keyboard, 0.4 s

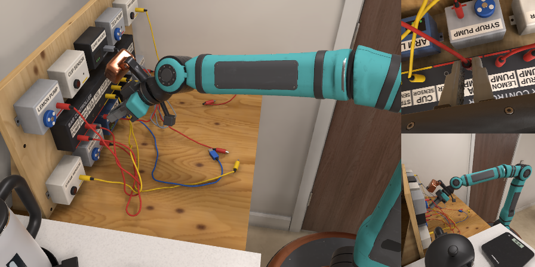R -228 583 764, -77 62 14, -18 0 -98, 12. Camera 738, -1 65 76, 100 1 0

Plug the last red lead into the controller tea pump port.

> a2 x6
